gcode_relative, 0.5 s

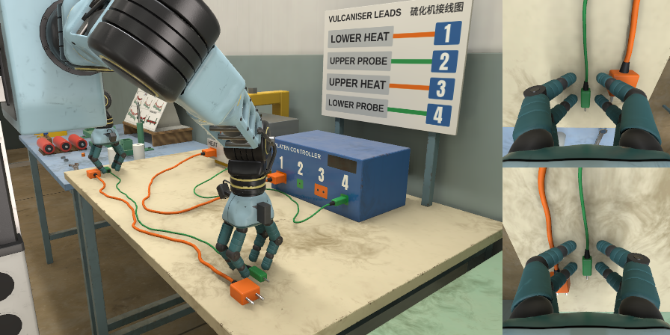R 261 -350 20, 0 0 -100, 100 1 0, 27, tips 19 -21 131, 19 22 131, -19 22 131, -19 -22 131. L 259 445 22, 0 0 -100, -100 0 0, 27, tips 19 21 131, 19 -22 131, -19 -21 131, -19 21 131. Base. Camera -110 -878 375, 56 78 -27, 81 -59 -1

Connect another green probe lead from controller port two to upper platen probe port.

T1 G91 G1 X0.1 Y-0.6 Z-1.7 A0.0 B0.0 C0.0 S19.5
T1 M100 (thumb) 0.0 4.0 -1.0
T1 M100 (index) 0.0 -5.1 -1.1
T1 M100 (middle) 0.0 -5.2 -1.1
T1 M100 (ring) 0.0 5.2 -1.1
T2 G91 G1 X0.4 Y0.8 Z-2.1 A0.0 B0.0 C0.0 S19.4
T2 M100 (thumb) 0.0 -4.3 -0.4
T2 M100 (index) 0.0 5.1 -1.1
T2 M100 (middle) 0.0 4.7 -1.0
T2 M100 (ring) 0.0 -3.8 -1.3
